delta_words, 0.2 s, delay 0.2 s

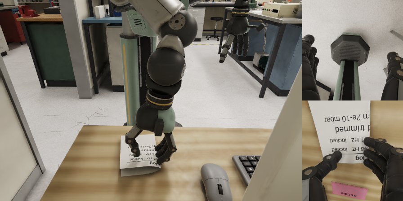R -9 361 373, -17 99 -1, 98 17 10, 39, tips 0 -29 145, 23 28 147, 0 28 147, -23 28 147. L 330 227 786, 0 100 0, -74 0 -68, 126, tips 0 76 145, 23 -74 147, 0 -74 147, -23 -74 147. Camera 1149, 0 49 87, 100 1 0

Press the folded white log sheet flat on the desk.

R left 4 down 23 near 4 tipaway 0 close 1t500500500i500500500m500501500r500500500 L away 1 tipaway 0
